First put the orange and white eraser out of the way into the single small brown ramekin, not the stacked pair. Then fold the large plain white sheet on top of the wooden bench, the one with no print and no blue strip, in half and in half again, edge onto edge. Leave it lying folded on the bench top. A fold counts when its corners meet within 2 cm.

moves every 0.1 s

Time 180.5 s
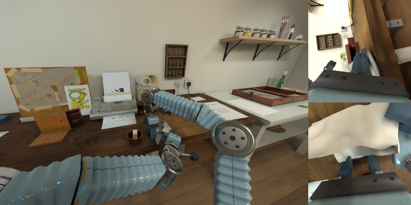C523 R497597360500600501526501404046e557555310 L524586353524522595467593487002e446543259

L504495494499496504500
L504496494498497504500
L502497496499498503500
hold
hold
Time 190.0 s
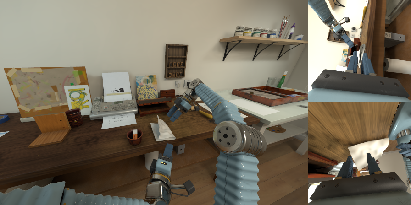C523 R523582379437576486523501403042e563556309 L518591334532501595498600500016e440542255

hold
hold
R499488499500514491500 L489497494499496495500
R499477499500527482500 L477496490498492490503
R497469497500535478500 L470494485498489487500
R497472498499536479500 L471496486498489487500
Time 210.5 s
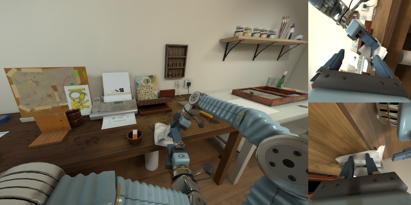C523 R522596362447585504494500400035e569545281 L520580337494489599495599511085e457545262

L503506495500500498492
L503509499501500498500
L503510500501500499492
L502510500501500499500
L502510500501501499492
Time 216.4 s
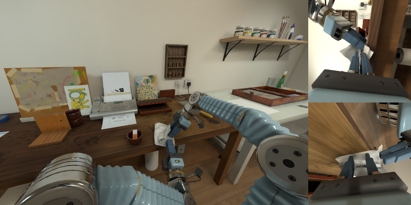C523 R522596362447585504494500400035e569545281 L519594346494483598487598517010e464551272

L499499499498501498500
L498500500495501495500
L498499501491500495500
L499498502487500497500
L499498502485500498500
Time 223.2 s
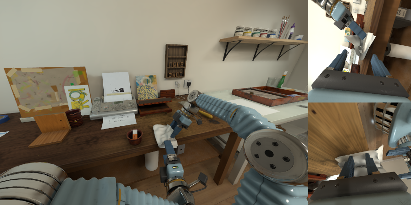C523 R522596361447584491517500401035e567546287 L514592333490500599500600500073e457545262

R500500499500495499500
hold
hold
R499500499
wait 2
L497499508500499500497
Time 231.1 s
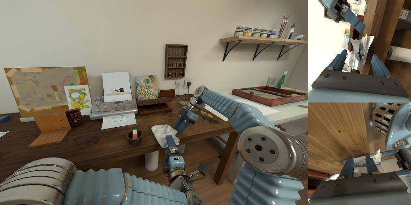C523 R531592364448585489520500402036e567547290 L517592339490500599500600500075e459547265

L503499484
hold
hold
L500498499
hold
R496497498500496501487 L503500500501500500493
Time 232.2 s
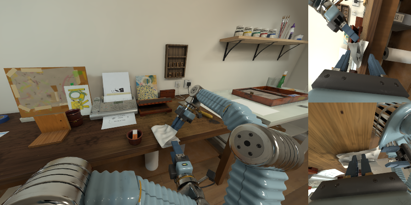C523 R525590362446581478539501408014e565549296 L523594337489500599500600500054e464549268

R491500496 L501499499
R495500497
hold
hold
hold
R499500498500499500500 L504501502500504500493
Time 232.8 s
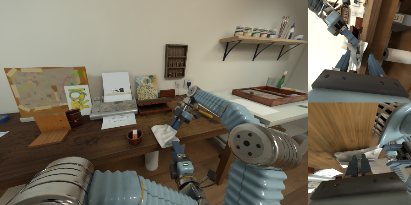C523 R523591361446581477540500408014e565549295 L524594337489500599500600500054e465549268

R498503497499499500500 L509504504500507500500
R498506497 L512505505500510499500
R498507498 L512505505500510499500
R499507498 L507502503
R499508498 L503501500
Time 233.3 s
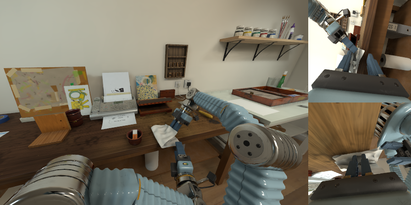C523 R522594360446581475541500409014e565549295 L529597340502500600500600500047e463550270

hold
hold
hold
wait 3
L496492499498502494494
L493486498496503488488
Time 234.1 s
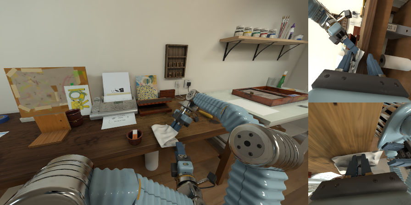C523 R522595360446581476541500409014e565549295 L529596340504501600503600499043e462549270

L491482498495503484500
L492482498494503484494
L491482498494503484500
L491482497494504484494
L491482497494504484500
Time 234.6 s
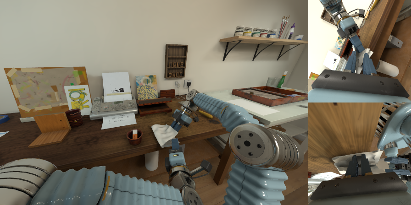C523 R522595360446581476541500409014e565549295 L525588339511509599529595488023e450545264

L492483498495503485500
L495488498497502491500
hold
L499498499500500499500
hold
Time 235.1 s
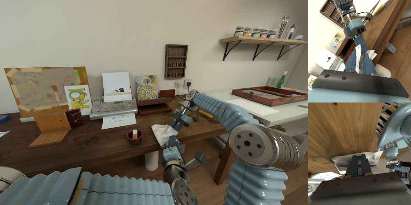C523 R522595360446581476541500409014e565549295 L523584338515512598542589483023e444543260

L499498499500500500500
L499498499
hold
L500499503
L501500510
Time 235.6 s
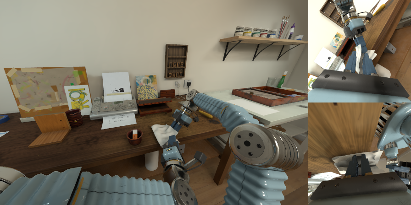C523 R522595360446581476541500409014e565549295 L523584339515512598542589483023e444544260

L502501516
L503502518
L503501517
L502501517
L502501517
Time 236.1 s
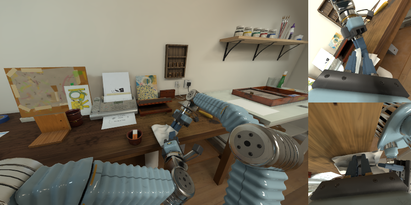C523 R522595360446581476541500409014e565549295 L524585347515512598542589483023e446546265

L502502517
L502501513
hold
L500498501
hold
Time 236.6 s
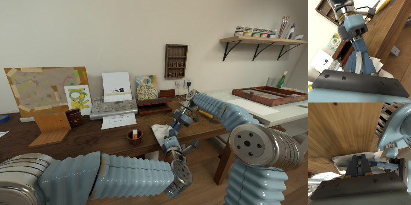C523 R522595360446581476541500409014e565549295 L525586353515512598542589483023e448547269

L500499499500500500492
hold
hold
hold
L500499499500500500493
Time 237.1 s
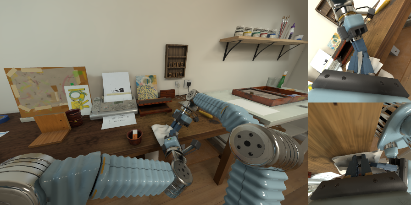C523 R522595360446581476541500409014e565549295 L525586353515512598542589483008e448547269

hold
hold
hold
L499499499500500500495
hold
hold
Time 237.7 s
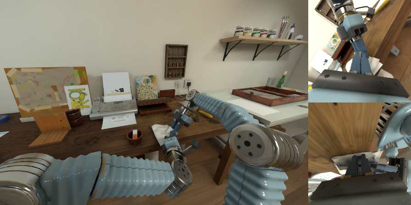C523 R522595360446581476541500409014e565549295 L525587353515512598542589482006e448547269

L500499499
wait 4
L499498498502500503500
L499498498504501510500
L499497498505502515500
L499497499505502517500
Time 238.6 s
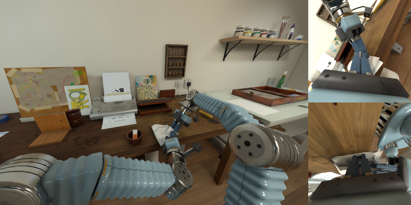C523 R522595360446581476541500409014e565549295 L525587353515510598534593485006e449547269

L499497498505502517500
L498498498506502517500
L498498498506502517500
L498498498506501518500
L498497498506501518500
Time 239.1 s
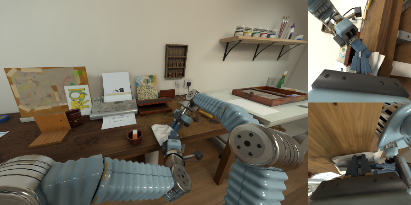C523 R522595360446581476541500409014e565549295 L525586352516505599501600494006e449547267

L498497498505501517500
L498498498505501517500
L498498499506500517500
L498498499506500517500
L497498499506500517500
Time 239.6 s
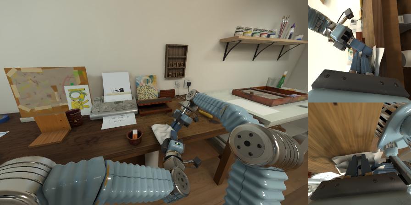C523 R522595360446581476541500409014e565549295 L524586352516501599471596504006e451546266

L497497498505500517500
L497497498505500517500
L497498498504500514500
L498498499503500508500
hold
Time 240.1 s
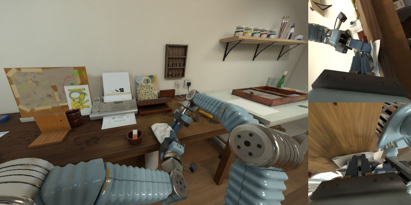C523 R522595360446581475541500409014e565549295 L523586352516497599449585511006e451546265

L500499499
hold
hold
hold
L498499499501500507500
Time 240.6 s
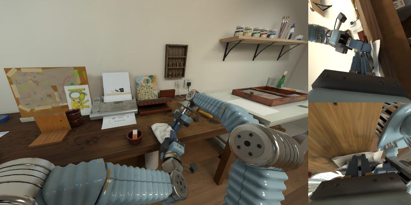C523 R522595360446581475541500409014e565549295 L523586352516497599448585511006e451546265

L497499499502500515500
L497499499502500520500
L497499499502500520500
L497499499503500520500
L497499498503500520500
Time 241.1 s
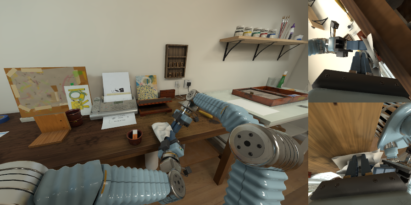C523 R522595360446581475541500409014e565549295 L522586352517499598424563514006e451545263

L497499498503500520500
L496499499503500520500
L497499499503501520500
L497500499503501520500
L497499499503500520500
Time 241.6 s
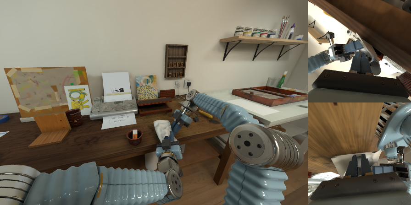C523 R522595360446581476541500409014e565549295 L521587352519500598407532517006e451544261

L497499499503500518500
L497498499502500512500
hold
L499498499
hold
hold
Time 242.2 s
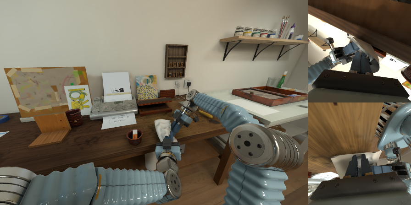C523 R522595360446581476541500409014e565549295 L520587352518501598403518518006e450544260

L501499500498499493500
L503500500496499485500
L504500499495499481500
L503501499495499481500
L503501499495499481500
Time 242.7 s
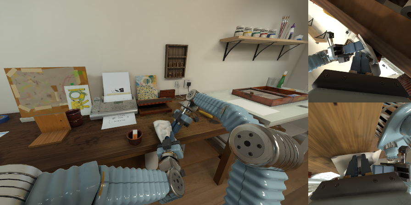C523 R522595360446581476541500409014e565549295 L521587352517503598410541515006e451544261

L504500500495499481500
L503500500495499481500
L503500500495498481500
L503500499495498481500
L503500500495498481500
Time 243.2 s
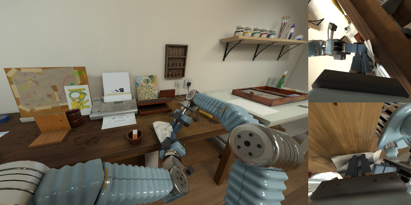C523 R522595360446581476541500409014e565549295 L523588352516506598430571507006e452545263

L503501500495498481500
L503501500496498482500
L502500499497499488500
hold
hold
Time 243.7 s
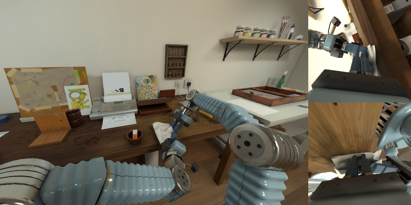C523 R522595360446581476541500409014e565549295 L525589352516508598446584501006e452546265

hold
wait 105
L500497499500500499510
L501496499500500497506
L502495499499500497500
L502496499499500497506
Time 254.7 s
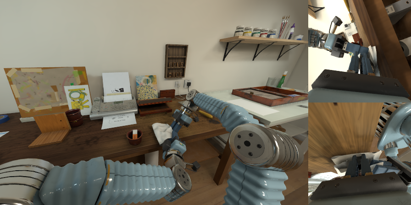C523 R522595360446581476541500409014e565549295 L525588353516509598448586501012e452546265

L501495499499500497500
L501496499499499496510
L501496499
L501496498500500497500
L500496493500500498500
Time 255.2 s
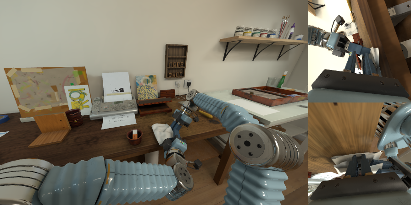C523 R522595360446581476541500409014e565549295 L526587352516509598453588499024e452545264

L498496487
L498497483
L497497483
L497497483
L496497484
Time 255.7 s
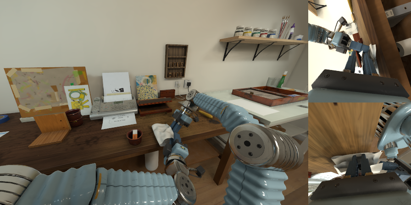C523 R522595360446581476541500409014e565549295 L525586345516509598453588499024e450544260

L496497484500500499500
L496498484500499498512
L497500486501498492500
L497502489501496485518
L496504491502494479500
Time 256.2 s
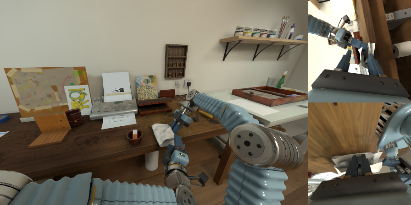C523 R522595360446581476541500409014e565549295 L523587338513506599466594499050e450543258

L495505492502492477516
L495506493503492476500
L495505493502493477500
L497503495502495485500
L498500497501498493500
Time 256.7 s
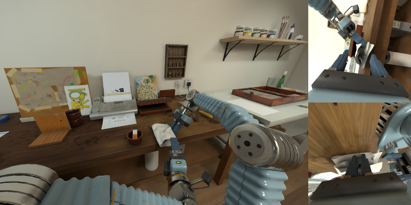C523 R522595360446581476541500409014e565549295 L521589336504500600499600500066e455544261

hold
L499499499500500500500
hold
R499500499500501500500 L499500501500498500500
R499500500500503500500 L497503503500496500500
